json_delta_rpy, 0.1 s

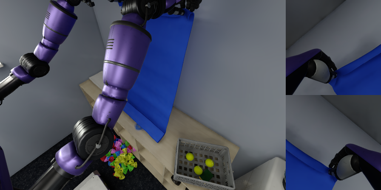R 1199 -229 1906, 76 1 -65, 65 0 76, 3, tips 27 71 218, 38 100 221, 7 101 219, -22 92 213, -48 95 191. L 1199 249 1905, 76 0 -65, -65 0 -76, 1, tips 27 -83 215, 37 -112 219, 7 -109 220, -22 -106 213, -48 -109 191. Camera 517 -648 2116, 45 52 -72, 70 -71 -8

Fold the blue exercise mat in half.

{"right": {"position": {"x": -0.9, "y": 0.2, "z": 10.5}, "grip": 0.00}, "left": {"position": {"x": -0.9, "y": 0.3, "z": 10.6}, "grip": 0.00}}
